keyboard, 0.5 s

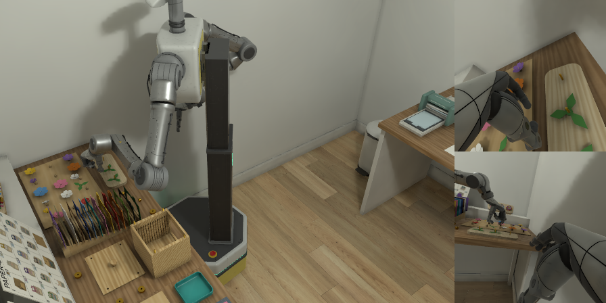R -312 1291 1864, -34 78 -52, -88 -47 -12, 104, tips 9 -10 133, 25 112 135, 6 113 135, -11 113 131. L -611 1305 1535, 3 100 0, 83 -3 -56, 14, tips 16 -29 122, 18 -72 124, 7 -46 80, -11 -43 72. Base. Camera 1349, 0 62 79, 100 0 0

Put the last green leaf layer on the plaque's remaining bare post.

L> a30 r1 s40 k3 q20 j1
